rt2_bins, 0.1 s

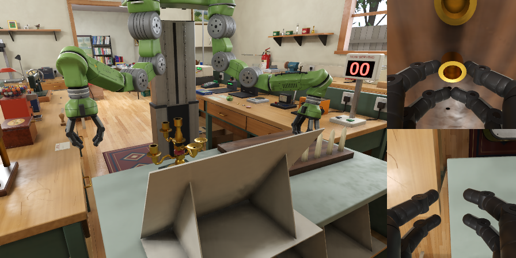R 372 -508 1030, 0 0 -100, 0 100 0, 29, tips 18 -23 147, 18 22 147, -18 22 147, -18 -22 147. L 512 351 929, -1 -24 -97, 100 -2 0, 25, tips 18 21 146, 18 -20 146, -18 -8 141, -18 7 142. Base. Camera 1176 -513 1321, -85 42 -33, 45 89 -2

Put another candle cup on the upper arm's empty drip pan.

0 128 128 128 128 128 128 195 128 128 128 128 128 128 128 128 128 128 128 128 128 128 130 128 128 128 235 128 128 128 128 128 128 128 128 128 128 128 128 128 128 128
